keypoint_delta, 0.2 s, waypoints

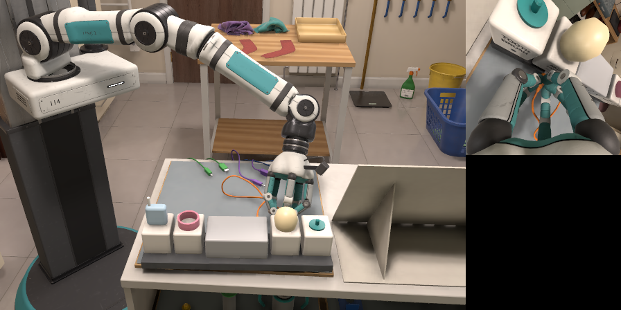R 110 652 779, -20 76 -62, -92 6 38, 7, tips 0 -11 143, 9 -4 143, 6 8 143, -3 14 146, -12 -9 145. Base. Camera 1560, 0 53 85, 100 0 0

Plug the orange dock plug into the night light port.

R500500498493500503507499498t500505497i493503495m495495496r504486492l511509493 B500500500
